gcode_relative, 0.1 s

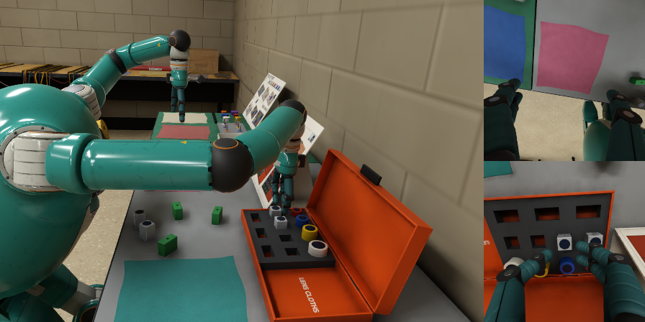R 611 -132 94, 0 0 -100, 14 99 0, 34, tips 0 -26 145, 12 25 147, -12 25 146. L 401 328 231, -1 0 -100, 0 -100 0, 126, tips 0 75 145, 12 -74 147, -12 -74 147. Base. Camera 250 -939 518, 27 90 -34, 96 -27 5

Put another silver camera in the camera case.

T1 G91 G1 X0.0 Y0.0 Z0.0 A0.0 B0.0 C0.0 S34.2
M100 (base) -1.0 -1.0 0.0
